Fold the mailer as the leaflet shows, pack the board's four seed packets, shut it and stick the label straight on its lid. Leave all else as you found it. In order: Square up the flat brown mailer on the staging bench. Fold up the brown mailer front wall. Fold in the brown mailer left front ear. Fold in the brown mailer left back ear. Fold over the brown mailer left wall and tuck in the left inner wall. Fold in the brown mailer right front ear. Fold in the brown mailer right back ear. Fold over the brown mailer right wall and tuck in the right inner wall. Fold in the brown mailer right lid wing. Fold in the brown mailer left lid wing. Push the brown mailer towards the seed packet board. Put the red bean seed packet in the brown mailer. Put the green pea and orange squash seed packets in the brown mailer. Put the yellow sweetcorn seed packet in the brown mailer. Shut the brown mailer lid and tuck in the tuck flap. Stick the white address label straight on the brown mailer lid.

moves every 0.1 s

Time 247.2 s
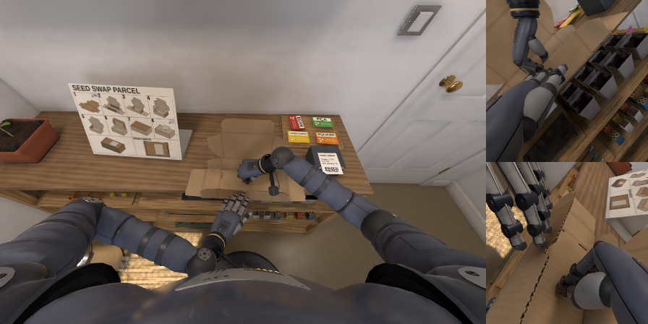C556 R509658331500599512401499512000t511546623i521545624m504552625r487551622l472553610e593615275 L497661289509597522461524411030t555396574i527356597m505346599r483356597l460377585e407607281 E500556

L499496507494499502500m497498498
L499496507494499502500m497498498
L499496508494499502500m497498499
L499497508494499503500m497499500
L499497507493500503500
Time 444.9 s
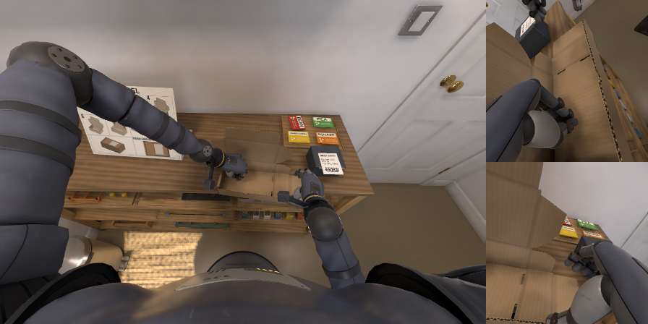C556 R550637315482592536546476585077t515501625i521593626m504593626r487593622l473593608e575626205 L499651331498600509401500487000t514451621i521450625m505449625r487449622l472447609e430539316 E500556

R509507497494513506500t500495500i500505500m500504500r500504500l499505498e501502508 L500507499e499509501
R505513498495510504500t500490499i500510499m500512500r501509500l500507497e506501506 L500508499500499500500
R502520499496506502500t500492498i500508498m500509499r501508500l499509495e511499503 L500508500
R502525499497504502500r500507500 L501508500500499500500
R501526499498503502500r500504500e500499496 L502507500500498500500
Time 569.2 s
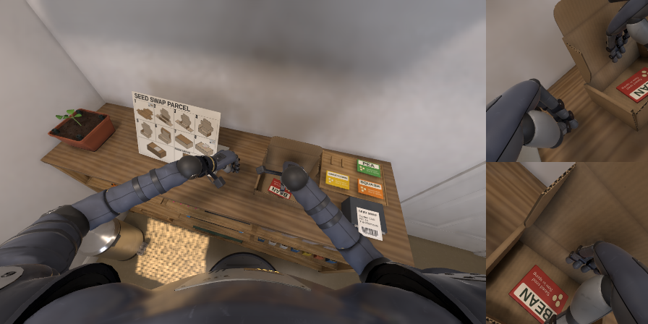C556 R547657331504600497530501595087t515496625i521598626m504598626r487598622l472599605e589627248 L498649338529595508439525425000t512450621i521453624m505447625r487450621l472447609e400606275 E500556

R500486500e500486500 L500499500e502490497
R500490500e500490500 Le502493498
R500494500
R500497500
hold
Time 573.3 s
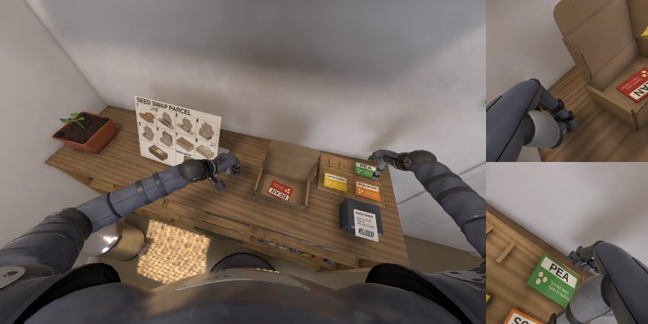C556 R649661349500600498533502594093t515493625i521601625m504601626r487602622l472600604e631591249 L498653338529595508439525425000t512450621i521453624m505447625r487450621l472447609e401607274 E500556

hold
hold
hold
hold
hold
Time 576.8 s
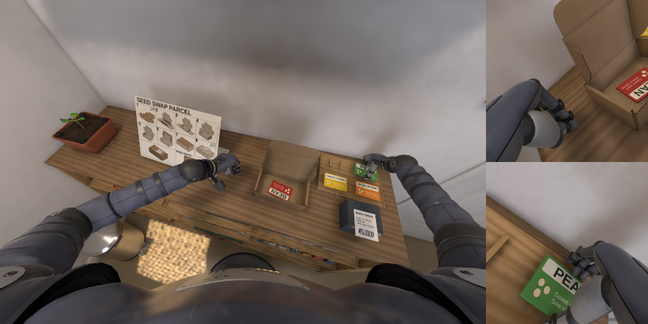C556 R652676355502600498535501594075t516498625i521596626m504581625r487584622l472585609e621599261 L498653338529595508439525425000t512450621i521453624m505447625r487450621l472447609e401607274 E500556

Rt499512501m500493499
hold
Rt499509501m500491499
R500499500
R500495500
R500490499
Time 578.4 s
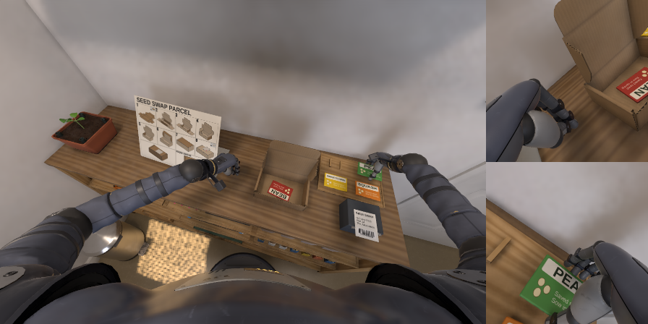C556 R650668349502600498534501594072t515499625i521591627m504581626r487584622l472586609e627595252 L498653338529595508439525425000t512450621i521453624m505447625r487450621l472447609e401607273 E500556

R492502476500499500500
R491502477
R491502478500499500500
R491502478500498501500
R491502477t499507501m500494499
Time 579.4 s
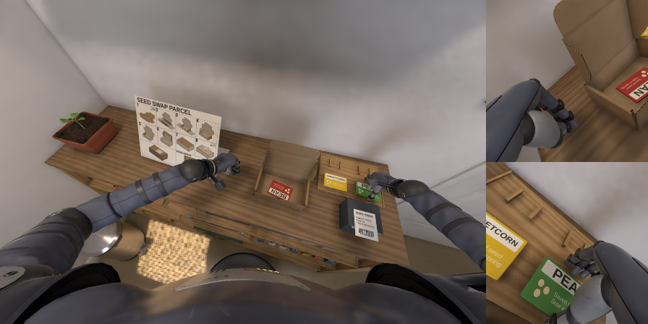C556 R643673329502600499531500595077t515496625i521594627m504584626r487586622l472588609e633590234 L498653338529595508439525425000t512450621i521453624m505447625r487450621l472447609e401607274 E500556

R500509500t500500501i500498500m500502500l501500500
R500504499t500503500i500495500m500501500
Rt500504500
Rl500501500
R500500500
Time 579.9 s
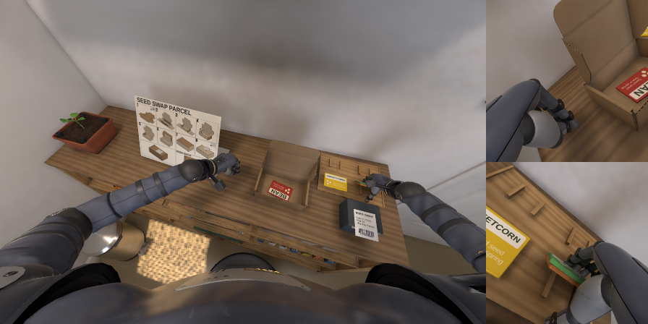C556 R643676329502600499531501595074t515499625i521590627m504587626r487588622l473588609e632592234 L498653338529595508439525425000t512450621i521453624m505447625r487450621l472447609e401607274 E500556

Rl499501500
Rm501498500l499501500
hold
hold
Rt500500499i500506498m500499499r500497500l500497500
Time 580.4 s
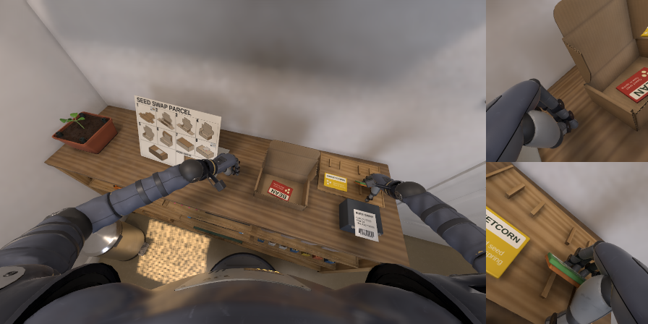C556 R643676329502600499531501595074t515499625i521590627m505587626r487588622l472590609e632592234 L498653338529595508439525425000t512450621i521453624m505447625r487450621l472447609e401607274 E500556

Rt500501499i500504498m499500499r500495500l500496500
Rt500502499l500496500
Rt500504500i500497500r500500499l500495500
Rt500506500i500495500r500502500l500495500
Rt500506500l500495500
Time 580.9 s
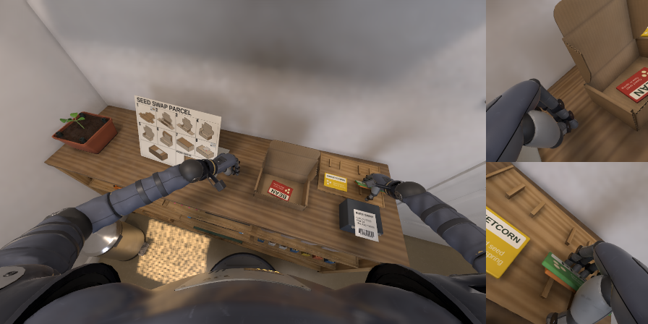C556 R643676329502600499531501595069t515504624i521590626m504587625r487586621l472581609e632592234 L498653338529595508439525425000t512450621i521453624m505447625r487450621l472447609e401607274 E500556

Rt500505500i500496500l500495500
Rt500505500i500501500l500495500
Rt500505500l500495500
Rt500505500l500495500
Rt500505500l500501500
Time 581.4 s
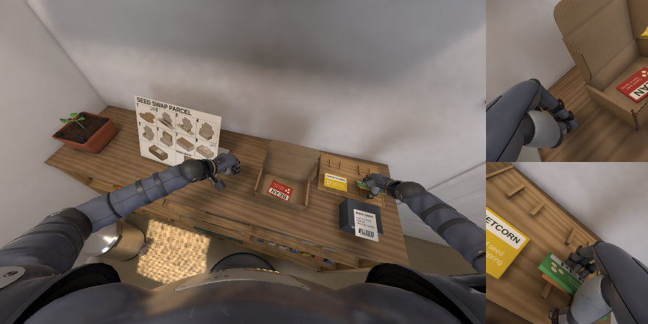C556 R643676329502600499531501595062t515512624i521591626m504587625r487586622l472575609e632592234 L498653338529595508439525425000t512450621i521453624m505447625r487450621l472447609e401607274 E500556

Rt500504500
Rt500504500
Rt500504500
Rt500504500
hold
Rt500503500
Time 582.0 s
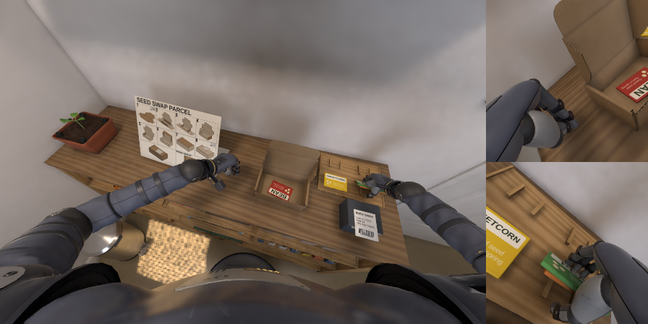C556 R643676329502600499531501595056t515518624i521591626m504588625r487586622l472578609e632592234 L498653338529595508439525425000t512450621i521453624m505447625r487450621l472447609e401607274 E500556

Rt500503500
hold
Rt499502500
Rt499502500
Rt500502500
Rt500502500
Rt500503500
hold
Rt500502500
Rt500502500
Rt500502500
Rt500502500
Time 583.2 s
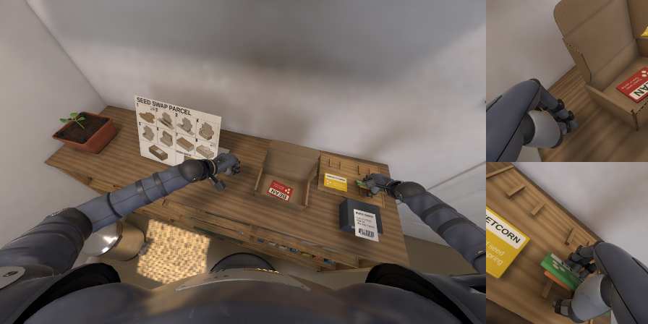C556 R643676329502600499531501595048t515526624i521591626m504588625r487586622l472578609e632592234 L498653338529595508439525425000t512450621i521453624m505447625r487450621l472447609e401607274 E500556

Rt500502500
Rt500502500
Rt500502500
Rt500502500
Rt500502500
Rt500502500
Rt500502500
hold
Rt499502500
hold
Rt500499499i500499500l500509500
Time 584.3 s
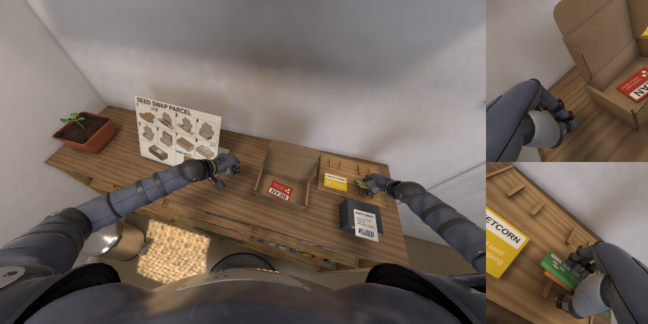C556 R643676329502600499531501595042t515532624i521591626m504588625r487586622l472578609e632592234 L498653338529595508439525425000t512450621i521453624m505447625r487450621l472447609e401607274 E500556

Rt501503498i500496500m500498500r500499500
hold
Ri500497500l500501500
Rt500502500r500499500
Rt500502500i500498500m500498500
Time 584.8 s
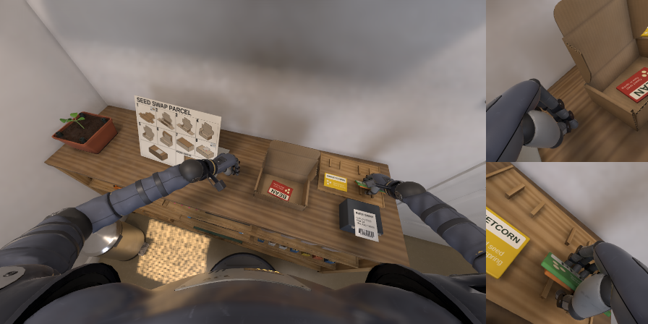C556 R643676329502600499531501595037t516535623i521589625m504587625r487585622l472586609e632592234 L498653338529595508439525425000t512450621i521453624m505447625r487450621l472447609e401607274 E500556

Rt500503499i500497500r500499500
Rt500503499i500496500m500497500r500499500
Rt500501500i500497500
Rr500499500
Rt500498501i500499500
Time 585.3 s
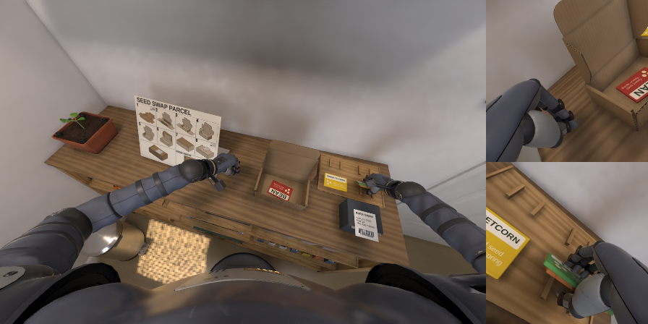C556 R643676329502600499531501595034t516537622i521587625m504585625r487584622l472586609e632592234 L498653338529595508439525425000t512450621i521453624m505447625r487450621l472447609e401607274 E500556

hold
Rt500499500r500499500
hold
hold
Rr500499500
hold
hold
Rr500499500
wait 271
Rt500498500i500498500m500498500r500499500
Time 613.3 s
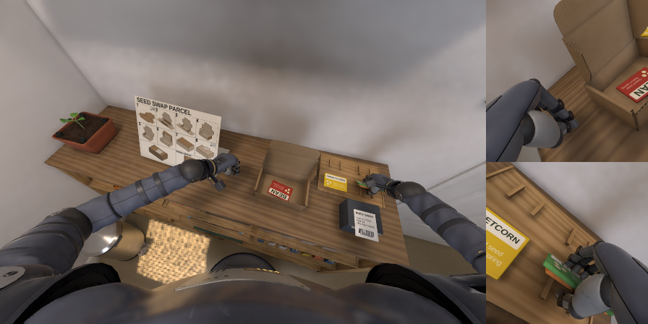C556 R643676329502600499531501595035t516536622i521587625m504585625r488582622l472586609e632592234 L498653338529595508439525425000t512450621i521453624m505447625r487450621l472447609e401607274 E500556

Rt499490501i500495500m500495500r500497500l500497500
Rt499478502i500496500m500498500r500501500l500499500
Rt500477502
Rt500484501i500498500
Rm500499500
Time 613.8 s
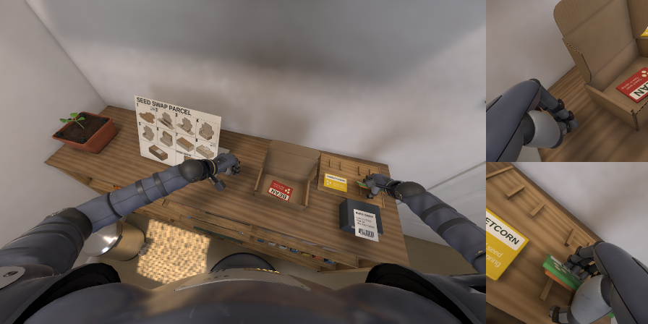C556 R643676329502600499531501595057t515512625i521584625m504583625r487583622l472585609e632592234 L498653338529595508439525425000t512450621i521453624m505447625r487450621l472447609e401607274 E500556

hold
Rt500499500r500501500l500501500
Rt500495499i500502500m501504500r500505500l501504500
Rt500495499i500503500m501505500
Rt500496500i500503500l500503500
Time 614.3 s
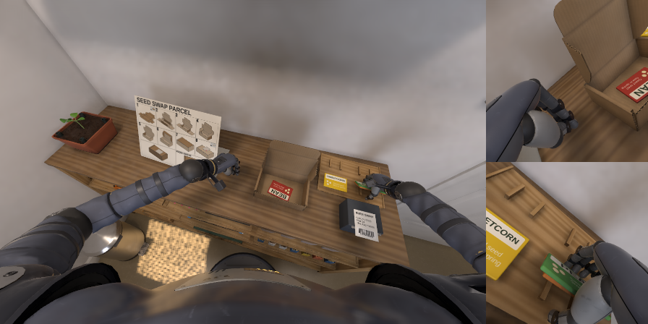C556 R643676329502600499531501595065t515507624i521587625m505587625r487587622l473589609e632592234 L498653338529595508439525425000t512450621i521453624m505447625r487450621l472447609e401607274 E500556

Ri500502500m500501500
hold
Ri500501500m499500500r500501500
Rt500496500i500505500m499504500r500505500l500505498
Ri500506500m500505500
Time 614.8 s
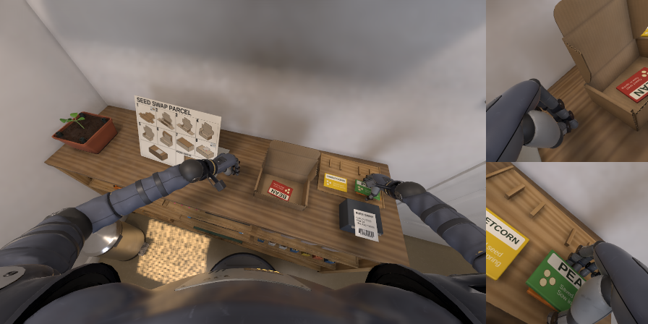C556 R643676329502600499531501595071t515504624i521591625m504590625r487591622l473589609e632592234 L498653338529595508439525425000t512450621i521453624m505447625r487450621l472447609e401607274 E500556

Ri500503500m500504500
Rm500501500
Rt500495500i500503500m500504500r500505500l499507497
Rt500495500m500504500
hold
Rm500501500
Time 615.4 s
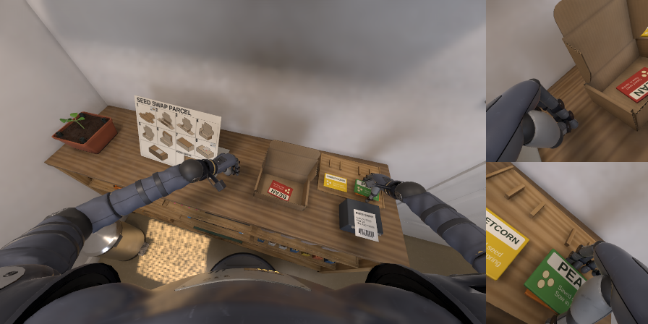C556 R643676329502600499531501595084t515497624i521596625m504596625r487597622l473593608e632592234 L498653338529595508439525425000t512450621i521453624m505447625r487450621l472447609e401607274 E500556

Rt500495500i500505500m500505500r500505500l499507497
hold
Rl499506497
hold
hold
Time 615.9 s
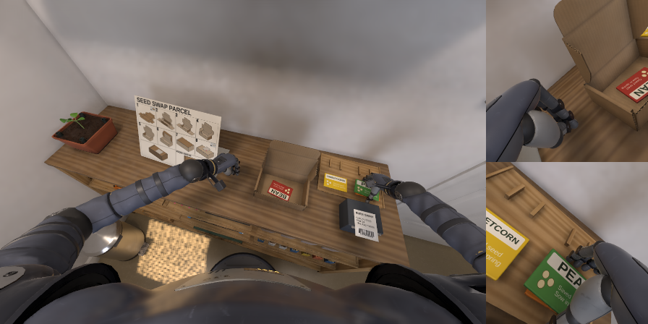C556 R643676329502600499531501595093t515492624i521601625m504601625r487602622l473598606e632592234 L498653338529595508439525425000t512450621i521453624m505447625r487450621l472447609e401607274 E500556

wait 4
Rt500502500i500498500r500497500l500501500
R500500500501501500500t500505501i500497501m500498500r500494500l500498501
R500500500501502500500t500503500i500497500m500496500r500498500
R500501499501502499500t500504500i500496500m500495500r500496500
R500500500m500496500
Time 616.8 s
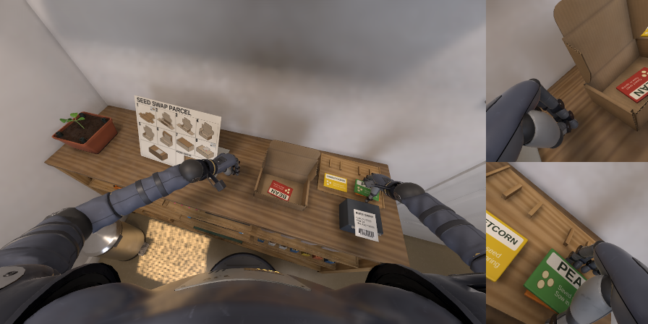C556 R643676328503600500533499594083t515498625i521596626m504596625r487596622l473596606e631593234 L498653338529595508439525425000t512450621i521453624m505447625r487450621l472447609e401607274 E500556

Ri499500500m500499500
Rt500508501i500497501m500497501
Rt500501500i500499500m500499500r500498500l500498501
Rt500505500i500497500m500498500
Rt500499499m500498500
Ri500501500m500499500r500499500
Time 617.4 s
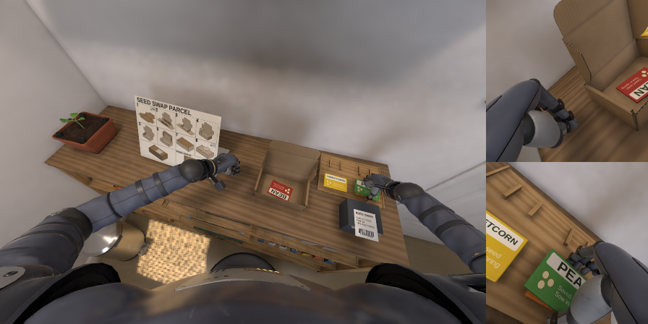C556 R643676329503600500533499594075t515503625i521593626m504593625r487593622l473594607e631593233 L498653338529595508439525425000t512450621i521453624m505447625r487450621l472447609e401607274 E500556

Rt500506500i500497500m500496500
Rt500502500i500501500m500499500
Rt500498500i500499500
Rm500501500
hold
hold
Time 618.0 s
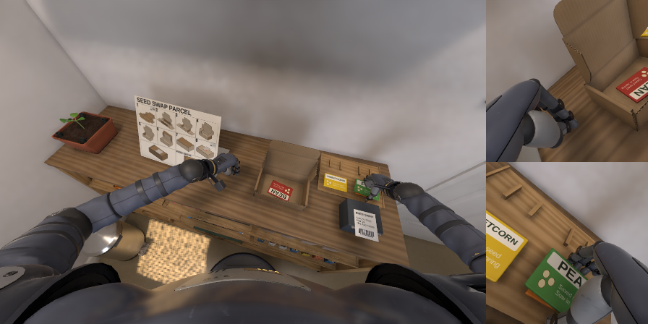C556 R643676329503600500533499594076t515501624i521592626m504592625r487593622l473594607e631593233 L498653338529595508439525425000t512450621i521453624m505447625r487450621l472447609e401607274 E500556

hold
Rt500504500i500497500m500495500r500496500l500496502
hold
Rt500504500m500495500r500496500
Rt500499500i500498500m500500499r500496500l500494501
Rt500499500i500498500r500496500
Ri500497500m500501500r500495500l500495500
